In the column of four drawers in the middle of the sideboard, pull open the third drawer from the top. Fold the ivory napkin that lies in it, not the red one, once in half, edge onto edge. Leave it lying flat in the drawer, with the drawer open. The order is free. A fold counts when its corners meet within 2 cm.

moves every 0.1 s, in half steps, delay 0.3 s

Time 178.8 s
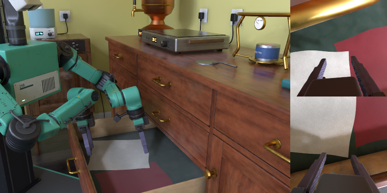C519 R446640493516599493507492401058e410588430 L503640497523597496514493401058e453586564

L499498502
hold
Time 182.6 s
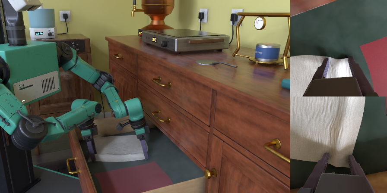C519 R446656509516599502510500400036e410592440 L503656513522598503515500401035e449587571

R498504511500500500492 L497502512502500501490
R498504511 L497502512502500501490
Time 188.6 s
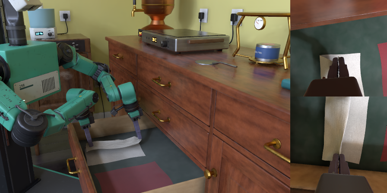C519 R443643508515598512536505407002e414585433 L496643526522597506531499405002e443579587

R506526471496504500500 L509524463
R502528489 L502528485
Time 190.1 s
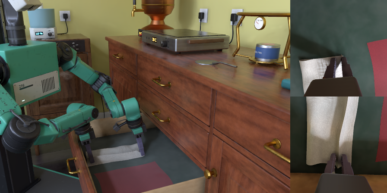C519 R445656500517598507531501405017e410588429 L499656515520598508528502404017e446589572

R495500508 L495500511
R495500508500500500509 L496500510500500500509
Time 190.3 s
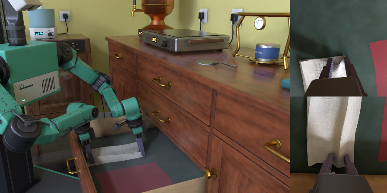C519 R445656501517598507531501405026e410588430 L499656516520598508528502404026e446589573

R495500511 L495500511
R496500510500500500497 L496500510
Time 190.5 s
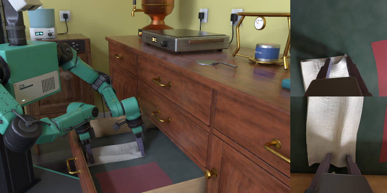C519 R444656502516598507531502405035e410588430 L498656517520598508528502404034e446588574

R497500505
hold
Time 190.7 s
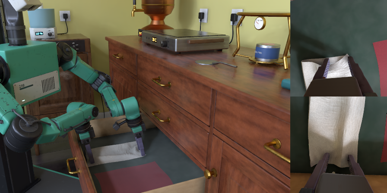C519 R444656503517598507531501405044e410588431 L498656518520598508528502404043e445588575

hold
hold
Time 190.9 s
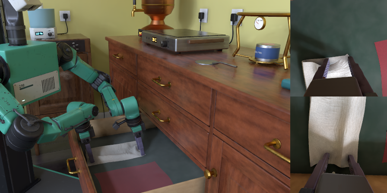C519 R444656504517598507531501405041e411588432 L498656519520598507528502404043e445588576

hold
R497486501 L497486501
R496466500500500500503 L496466500
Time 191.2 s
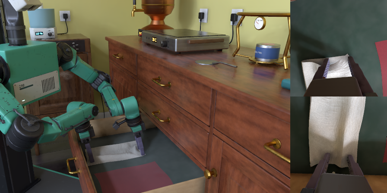C519 R444656504517598507531501405041e411588432 L498656519520598507528502404043e445588576

R496440500e506488490 L494438499
R495420497e511482490 L494420499
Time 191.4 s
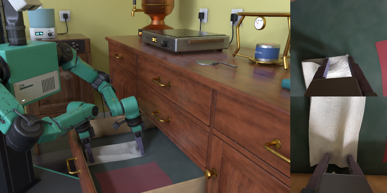C519 R443655504516598507531501405041e411588432 L498655520520598508528502404043e445587576

R495412497e517476492 L494410499
R496414500e519474496 L494412499
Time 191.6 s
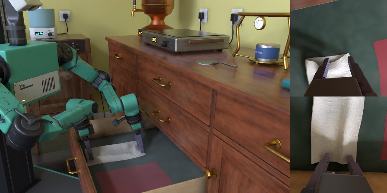C519 R443649504517598507531502405042e412587431 L497649519520598508528502404043e446586577

R496430500500500500500e514480500 L495428497
R496450500 L497450498
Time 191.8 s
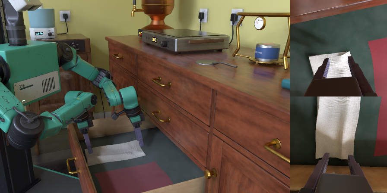C519 R443642504517598507531502405044e412586430 L497642519520598507528502404043e446585578

R498474499 L498474499
L497490501
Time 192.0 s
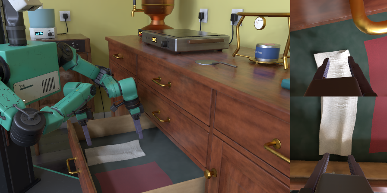C519 R442632504517598507531502405044e415582430 L496632519520598507528502404043e448582579

hold
hold
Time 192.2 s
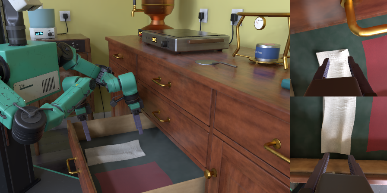C519 R442629504517598507531502405044e415581430 L496629519520598508528502404043e449581579

hold
hold
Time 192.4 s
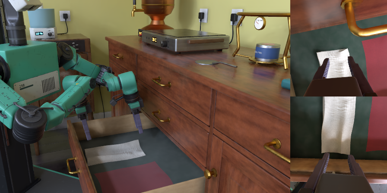C519 R442628504517598507531502405044e416581430 L496628519520598508528502404043e449581579

hold
hold
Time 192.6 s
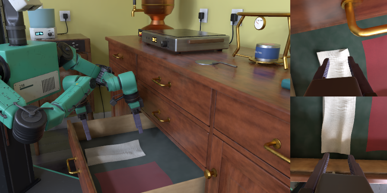C519 R442628504517598507531502405044e416581430 L496628519520598508528502404043e449581579

hold
hold
